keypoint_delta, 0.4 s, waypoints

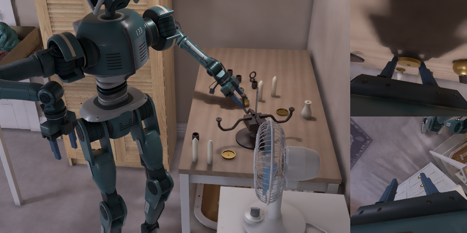R -384 865 1154, 7 100 -6, 58 1 81, 60. L 288 1100 1821, 65 71 -27, 38 0 92, 58. Base. Camera 1940, -2 54 84, 100 3 0

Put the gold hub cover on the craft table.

R500504500 L500503500498501495502501504 B500500500
